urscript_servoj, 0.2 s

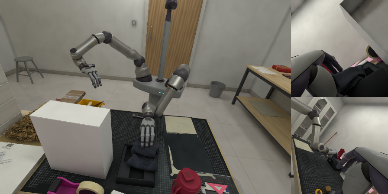R joints 24 38 72 55 75 -113, 550 -284 180, 21 51 -84, 33 77 55, 60, tips 16 13 137, 26 89 138, 6 90 138, -15 90 133. L joints 0 70 84 -157 70 152, 791 193 74, 70 29 -65, -60 -25 -76, 63, tips 17 -11 137, 26 -90 138, 5 -92 138, -16 -93 134. Camera 1281 368 654, -81 -31 -50, -40 91 7
servoj([0.4114, 0.6677, 1.2537, 0.9545, 1.3018, -1.9784]) # right
rq_move(110) # right
set_thumb([0.016, 0.013, 0.137]) # right
set_index([0.026, 0.089, 0.138]) # right
set_middle([0.006, 0.090, 0.138]) # right
set_ring([-0.015, 0.090, 0.133]) # right
servoj([0.0056, 1.2182, 1.4705, -2.7345, 1.2251, 2.6479]) # left
rq_move(102) # left
set_thumb([0.017, -0.011, 0.137]) # left
set_index([0.026, -0.090, 0.138]) # left
set_middle([0.005, -0.092, 0.138]) # left
set_ring([-0.016, -0.093, 0.134]) # left

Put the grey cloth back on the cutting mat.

set_thumb([0.017, 0.012, 0.137]) # right
set_index([0.026, 0.090, 0.138]) # right
set_middle([0.005, 0.091, 0.138]) # right
set_ring([-0.016, 0.090, 0.133]) # right
servoj([0.0044, 1.2125, 1.4833, -2.7338, 1.2321, 2.6502]) # left
rq_move(124) # left
set_thumb([0.017, -0.016, 0.137]) # left
set_index([0.026, -0.085, 0.138]) # left
set_middle([0.005, -0.087, 0.138]) # left
set_ring([-0.016, -0.088, 0.134]) # left
